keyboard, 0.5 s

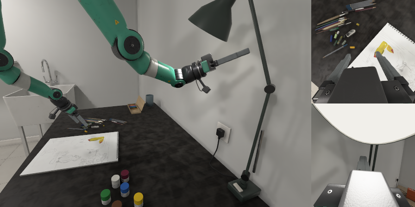R 298 -19 497, 85 -42 -33, -41 -11 -91, 0. L -461 400 794, 24 88 41, 87 0 -50, 80. Base. Camera 512, 0 32 95, 100 -1 0

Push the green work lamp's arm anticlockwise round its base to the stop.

R> d24 r16 s22 q2
